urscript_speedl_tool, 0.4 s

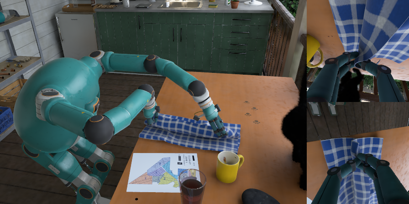R -30 717 1057, 10 89 45, 29 -46 84, 0, tips 0 -1 144, 12 7 147, -12 1 145. L 280 718 940, 50 82 -28, 31 13 94, 0, tips 0 4 142, 12 -5 144, -12 -5 144. Camera 783, -2 50 86, 100 4 0

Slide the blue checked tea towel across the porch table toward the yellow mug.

speedl(in_tool([-0.005, -0.087, 0.026, -0.09, 0.00, -0.01]), a=5) # right
rq_move(255) # right
set_thumb([0.000, 0.000, 0.000]) # right
set_index([0.000, 0.000, 0.000]) # right
set_middle([0.000, 0.000, 0.000]) # right
speedl(in_tool([0.042, -0.056, 0.055, -0.01, -0.11, 0.02]), a=5) # left
rq_move(255) # left
set_thumb([0.000, 0.000, 0.000]) # left
set_index([0.000, 0.000, 0.000]) # left
set_middle([0.000, 0.000, 0.000]) # left
